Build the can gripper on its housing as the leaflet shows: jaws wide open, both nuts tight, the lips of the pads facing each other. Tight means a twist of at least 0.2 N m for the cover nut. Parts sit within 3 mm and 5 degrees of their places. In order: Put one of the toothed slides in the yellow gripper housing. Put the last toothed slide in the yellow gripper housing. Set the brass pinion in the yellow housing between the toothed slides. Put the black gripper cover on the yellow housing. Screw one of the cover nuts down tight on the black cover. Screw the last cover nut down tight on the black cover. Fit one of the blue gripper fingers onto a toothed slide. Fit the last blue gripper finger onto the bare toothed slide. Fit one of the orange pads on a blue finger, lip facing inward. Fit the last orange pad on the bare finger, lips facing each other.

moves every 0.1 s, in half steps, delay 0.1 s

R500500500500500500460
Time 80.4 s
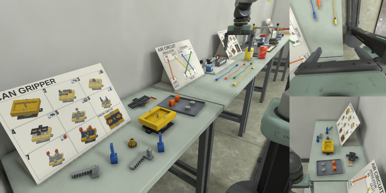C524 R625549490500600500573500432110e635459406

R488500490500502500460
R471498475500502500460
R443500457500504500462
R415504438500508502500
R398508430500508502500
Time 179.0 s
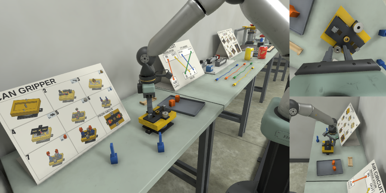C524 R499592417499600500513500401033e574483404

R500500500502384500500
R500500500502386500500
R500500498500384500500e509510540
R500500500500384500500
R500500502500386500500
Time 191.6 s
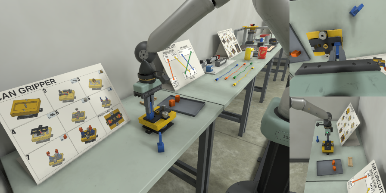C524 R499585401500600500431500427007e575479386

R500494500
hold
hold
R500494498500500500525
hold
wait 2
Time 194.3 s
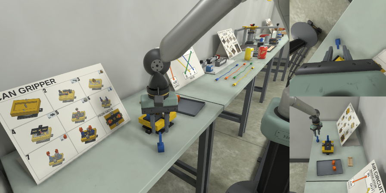C524 R506588370500600500400500497032e580476369

R500534500
R500544500
R500544502
R500536502
R500524500
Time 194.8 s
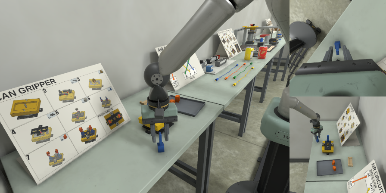C524 R506598371500600500400500497032e576480368

R500514500
R500506500
hold
hold
R500500500500500500468
hold
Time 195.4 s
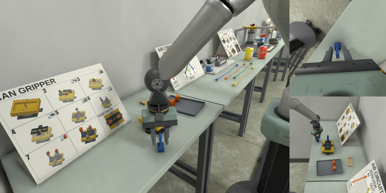C524 R506601371500600500400500497032e574482368

hold
hold
R500496500
R500486500
R502468504500498500500
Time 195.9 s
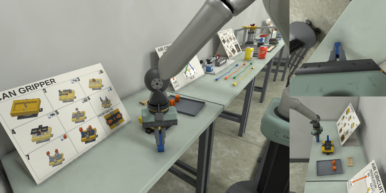C524 R506600371500600500400500497007e574482368

R504438520500490500500
R507414540500480500500
R512412568500468500500
R516426590500458500500
R519444608500450500500
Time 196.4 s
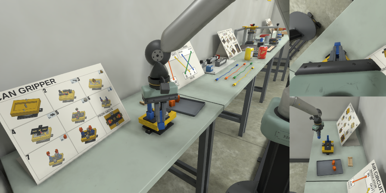C524 R508581382499600500403499477007e583474374

R521464615502446500500
R521486619502444500500
R519504612500446498500
R514516584500460500500
R509520550500476500500
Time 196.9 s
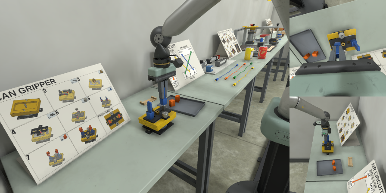C524 R514576413500600499426500433007e588470389

R503514524502488500500
hold
hold
hold
hold
hold
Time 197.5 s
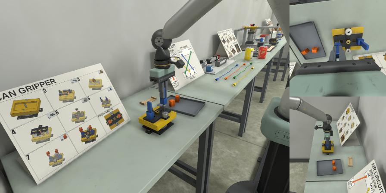C524 R515578418500600500431500427007e587471392

hold
R500504500
R500510500
R500516500500498500500
R500520500
R502524500
R502524502
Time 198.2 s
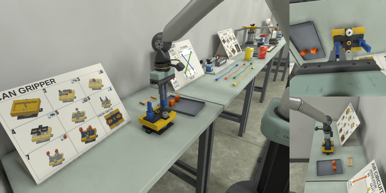C524 R515581418500600500432500427007e585472393

R502522502
R502522500
R500520500
R500524500
hold
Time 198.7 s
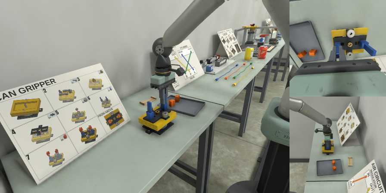C524 R515585418499600500432500427007e583473393

hold
hold
R502508500
R502496500
R502494500
hold
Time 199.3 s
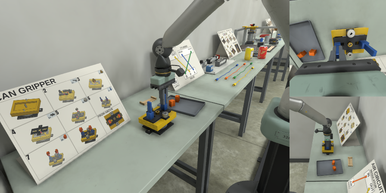C524 R515586418499600500432500427007e584473393

R500494500
hold
R502494500498500500533
hold
hold
hold
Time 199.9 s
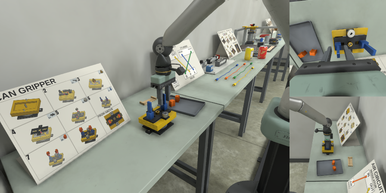C524 R515585418499600499432499427040e584473393

R500498500
R500486500
R500468500
R504446508500502500500
R509436522500506500500
R523454557500514498500e528486519
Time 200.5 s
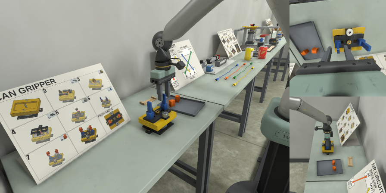C524 R515578419499600499431499427040e588470393

R536484589500520498500
R542522603500524500500
R542556599500524500500
R536586585500520500500
R528598565502514500500
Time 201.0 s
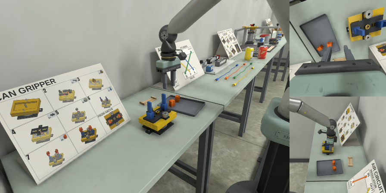C524 R525577441500600499419499441040e589470401

R517584536502508500500
R508560518500504500500
R502530506500502500500
hold
R500500498
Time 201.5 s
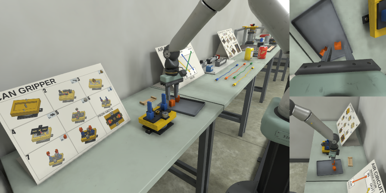C524 R529597451500600500415500448040e581478408

hold
R500500500
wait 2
R500510500
R500524500500498500500
R498536502
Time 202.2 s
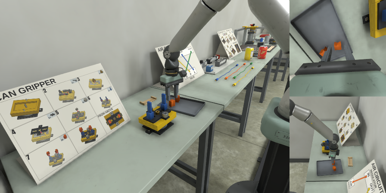C524 R529597451500600500415500448040e581478408

R498538502
R500530500
R500518498
hold
hold
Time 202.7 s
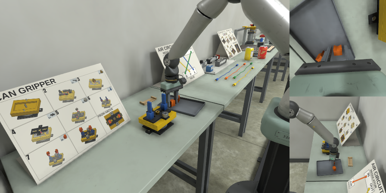C524 R529606451500600500415500447040e577482411

hold
R500500500500500500460
hold
hold
hold
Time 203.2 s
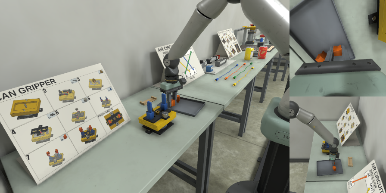C524 R529606451500600500415500447023e577482411

R500492500
R500480500
R498454494500508500500
R492420482500520500500
R485400464500538500500
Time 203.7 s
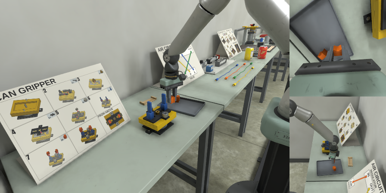C524 R528598450500600500413500451024e579479409

R477398445500560498500
R472408431500578498500e529470441
R466422421500590500500
R464440415500596500500
R462462413498596500500
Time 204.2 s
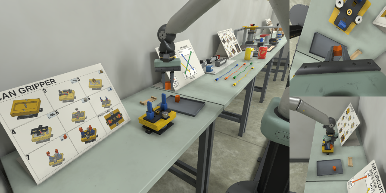C524 R521573432500600500402500518024e588470393

R468482427500584500500
R479502450500560500500
R489508472500534500500
R496506490
hold
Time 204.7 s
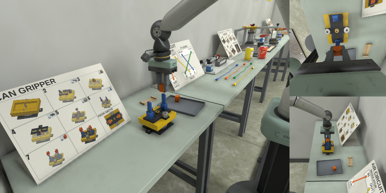C524 R515570418500600500427500569024e587470381

R500500500
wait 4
R498506500
R498512500
R500516500
R500518500
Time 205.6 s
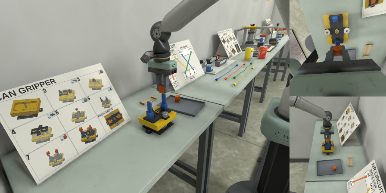C524 R514572417500600500427500568024e586471381

R500524500
R500534500
R500544500
R500528500
R500514500
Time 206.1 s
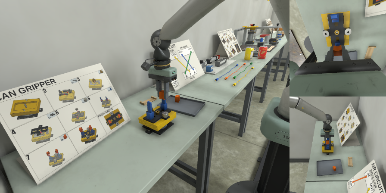C524 R514579417500600500427500568024e583473381

hold
hold
R500504500500500500516
hold
hold
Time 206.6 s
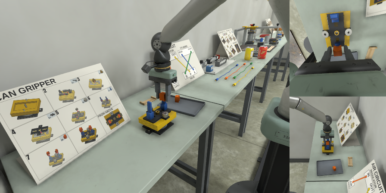C524 R514580417500600500427500568040e582474381

hold
R500492500
R500480500
R504462508500506502500
R511446524500518502500
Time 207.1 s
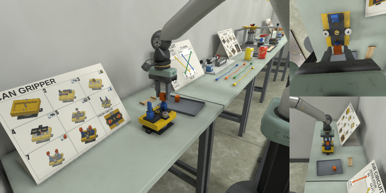C524 R514578418500600500427500569040e583473381

R525450551500538504500
R540474581500560508500
R552500601500576510500
R554522607500580510500
R552538601500578510500e489508532
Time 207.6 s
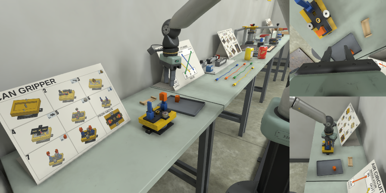C524 R525571437493600502471496596040e589469385

R550552599498574510500
R544568589498566510500
R536584573498554508500
R527582551498538506500
R515566528498522504500
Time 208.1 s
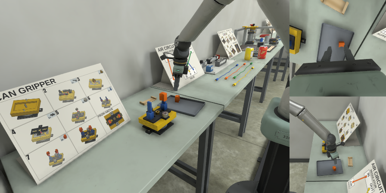C524 R537589461487599505533499594040e582474395

R506540510500510502500
R502516502
hold
hold
R500500500
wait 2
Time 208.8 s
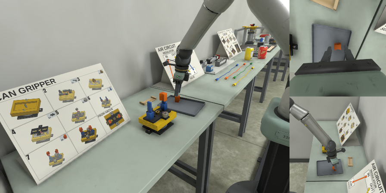C524 R538596464486599506539500592040e578479400

hold
R500510500500498500500
R498524500
R498536500
R500538500
R500530500
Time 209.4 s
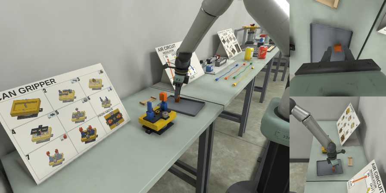C524 R538601464486599506539500592040e575481401

R500516500
R500506500500498500500
hold
R500500500
hold
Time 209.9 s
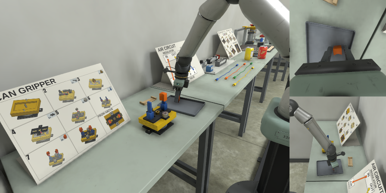C524 R538605464486599506538500593040e574483403

hold
R500500500500500500460
hold
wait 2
R500492500
R500478498
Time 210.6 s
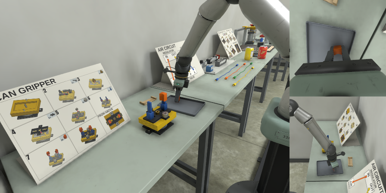C524 R538605464486599506538500593024e574483403

R494452492500496500500
R486418480500490500500
R477398461500480498500
R465400441500468496500
R452412425500458496500e545466461
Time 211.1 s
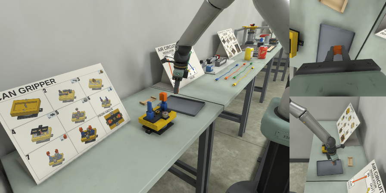C524 R535588459486599505530500595023e581475395

R444424413500450498500
R440438405498446498500
R436452396498442498500
R434464392498440500500
R433474388498440502500
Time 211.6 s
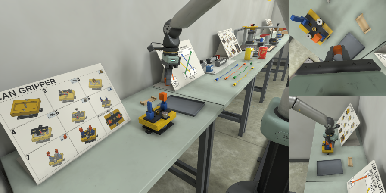C524 R519569434488599498482500598023e590469386

R433488390498440502500
R432504392498440502500
R444518411498450502500
R463526441498468502500
R481522470498484502500
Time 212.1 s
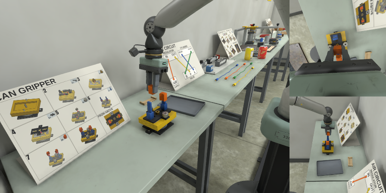C524 R501567405490599491433500574023e584472380

R494510490498494502500
hold
hold
hold
hold
hold
